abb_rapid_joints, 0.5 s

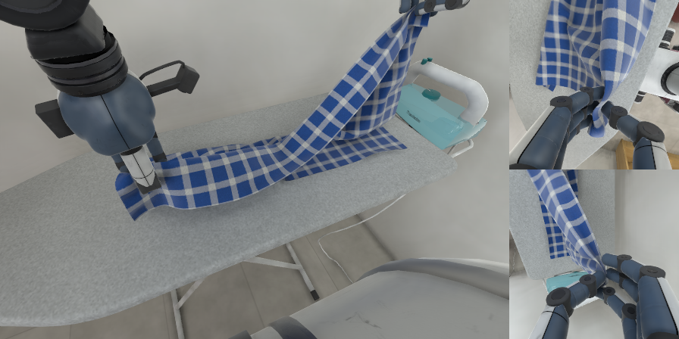R joints 150 77 85 102 -82 -105 26, 525 -461 1148, 37 0 -93, 93 0 37, 0, tips 0 6 141, 23 19 145, 0 23 147, -23 0 143. L joints 133 22 87 114 109 87 -80, 471 25 1017, 12 1 -99, -98 -15 -12, 0, tips 0 18 143, 23 8 143, 0 0 146, -23 -6 144. Torso joints 128. Camera 216 -30 1263, 61 -26 -75, -38 -92 0
T_ROB_R: MoveAbsJ [150.2,76.7,84.6,102.1,-81.8,-104.5,26.2], vmax, fine, tool0;
T_ROB_R: g_MoveTo 0.0;
T_ROB_R: Set_thumb [0.0,6.2,140.6];
T_ROB_R: Set_index [23.0,18.9,144.7];
T_ROB_R: Set_middle [0.0,23.3,146.7];
T_ROB_R: Set_ring [-23.0,-0.3,143.0];
T_ROB_L: MoveAbsJ [133.0,21.9,87.0,113.6,108.8,87.2,-80.5], vmax, fine, tool0;
T_ROB_L: g_MoveTo 0.0;
T_ROB_L: Set_thumb [0.0,17.8,142.5];
T_ROB_L: Set_index [23.0,7.8,142.6];
T_ROB_L: Set_middle [0.0,0.2,146.4];
T_ROB_L: Set_ring [-23.0,-6.2,143.6];
Set_torso [127.7];

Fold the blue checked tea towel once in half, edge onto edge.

T_ROB_R: MoveAbsJ [150.5,76.2,84.6,101.7,-81.6,-104.8,26.3], vmax, fine, tool0;
T_ROB_R: Set_thumb [0.0,12.8,136.7];
T_ROB_R: Set_index [23.0,18.6,144.7];
T_ROB_R: Set_middle [0.0,12.7,144.2];
T_ROB_R: Set_ring [-23.0,-0.4,143.0];
T_ROB_L: MoveAbsJ [139.5,28.3,90.2,112.1,108.4,92.9,-91.6], vmax, fine, tool0;
T_ROB_L: g_MoveTo 0.1;
T_ROB_L: Set_thumb [0.0,8.6,138.8];
T_ROB_L: Set_index [23.0,10.0,141.7];
T_ROB_L: Set_middle [0.0,9.2,141.4];
T_ROB_L: Set_ring [-23.0,-6.2,143.4];
